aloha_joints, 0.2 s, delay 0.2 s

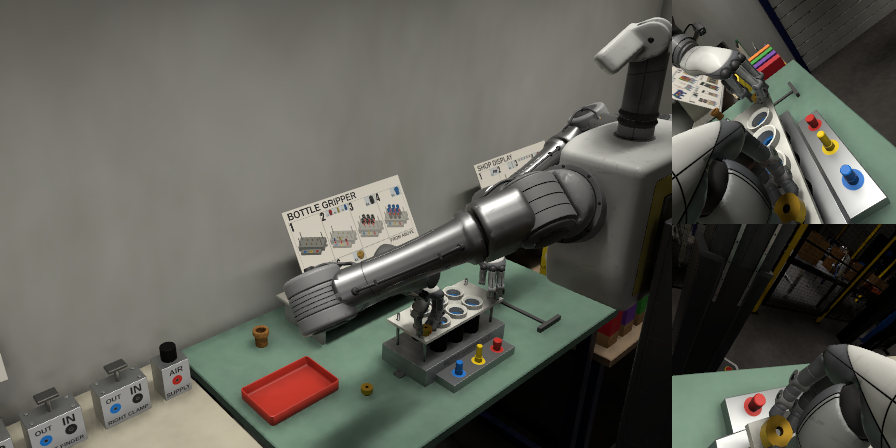R joints 64 56 -92 123 100 -47 -66, 399 -133 147, 0 -1 -100, -66 75 0, 21, tips 15 30 134, 26 69 136, 6 66 135, -11 44 62. L joints 40 61 -79 133 53 -41 -6, 400 125 149, 1 0 -100, -4 100 0, 22, tips 15 -31 134, 26 -69 135, 6 -69 135, -11 -45 62. Torso joints 913. Base. Camera -433 1122 1016, 69 -59 -42, -66 -75 -1
[0.702, 1.072, -1.371, 2.326, 0.926, -0.720, -0.111, 0.21, 0.015, -0.031, 0.134, 0.026, -0.069, 0.135, 0.006, -0.069, 0.135, -0.011, -0.045, 0.062, 1.117, 0.978, -1.612, 2.145, 1.749, -0.829, -1.157, 0.20, 0.015, 0.030, 0.134, 0.026, 0.069, 0.136, 0.006, 0.066, 0.135, -0.011, 0.044, 0.062, 0.913, 0.000, 0.000, 0.000]

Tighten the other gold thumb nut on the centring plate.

[1.049, 0.948, -1.505, 2.131, 1.740, -0.938, -1.189, 0.06, 0.017, -0.049, 0.129, 0.024, -0.060, 0.133, 0.006, -0.063, 0.132, -0.011, -0.046, 0.060, 0.978, 1.096, -1.621, 2.279, 1.251, -0.576, -0.459, 0.06, 0.016, 0.048, 0.129, 0.024, 0.059, 0.133, 0.006, 0.062, 0.133, -0.011, 0.047, 0.060, 0.913, 0.000, 0.000, 0.000]
